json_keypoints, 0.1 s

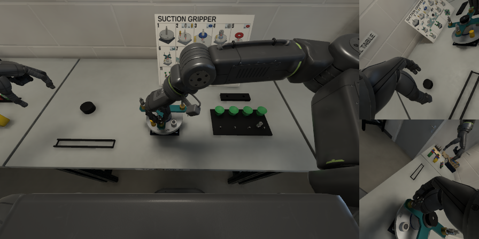R 346 63 146, 0 0 -100, -1 100 0, 6, tips 12 29 105, 20 46 105, 5 50 106, -9 35 50, -18 34 45. L 380 400 222, 0 0 -100, -91 42 0, 64, tips 12 -1 105, 20 -78 105, 5 -78 105, -9 -34 56, -18 -33 50. Base. Head 0 57. Camera 122 2 492, 54 0 -84, 0 -100 0
{"right": {"points": [345.4, 63.6, 266.4, 345.7, 50.0, 146.4, 345.5, 76.3, 146.3], "thumb": [12.4, 28.8, 104.6], "index": [20.0, 45.7, 105.0], "middle": [4.8, 49.7, 106.0], "ring": [-8.5, 34.9, 49.6], "little": [-18.3, 33.8, 45.2]}, "left": {"points": [380.6, 400.0, 341.7, 342.4, 417.6, 221.7, 418.6, 382.1, 221.7], "thumb": [12.4, -1.2, 104.6], "index": [19.5, -77.9, 105.3], "middle": [4.9, -77.8, 105.4], "ring": [-8.6, -34.1, 55.5], "little": [-18.0, -32.6, 49.9]}, "base": [0.0, 0.0, 0.000], "head": [0.001, 0.999]}

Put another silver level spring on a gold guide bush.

{"right": {"points": [345.4, 63.6, 266.1, 345.7, 50.6, 146.2, 345.6, 75.8, 146.1], "thumb": [12.4, 27.8, 104.6], "index": [21.0, 45.7, 105.0], "middle": [4.8, 50.7, 106.0], "ring": [-8.9, 35.3, 50.0], "little": [-18.1, 33.8, 45.2]}, "left": {"points": [380.6, 399.9, 341.7, 342.1, 417.6, 221.8, 418.8, 381.9, 221.7], "thumb": [12.4, -0.8, 104.6], "index": [19.5, -78.3, 105.3], "middle": [4.9, -77.6, 105.4], "ring": [-8.6, -34.1, 55.6], "little": [-17.8, -32.5, 49.9]}, "base": [0.0, -0.1, 0.000]}
